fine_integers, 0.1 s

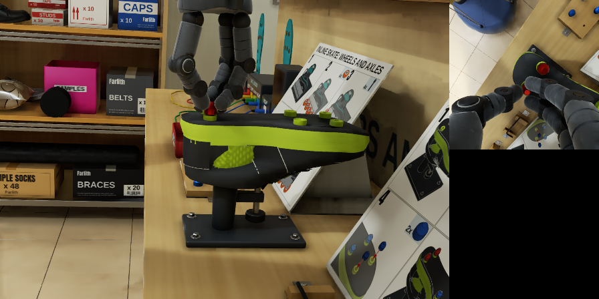R 564 -165 220, -1 0 -100, 83 55 0, 1, tips 0 -13 176, 15 10 178, -15 11 177. Base. Camera 473 -968 359, 14 96 -26, 99 -13 7
56411,-16513,21967,-14843,-27630,17,103,0,-1298,17632,1517,1009,17758,-1517,1100,17738,0,0,0

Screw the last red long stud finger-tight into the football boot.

56573,-16524,22268,-12095,-28996,108,1190,0,-1749,17640,1517,1615,17832,-1517,1605,17812,2,-1,-2
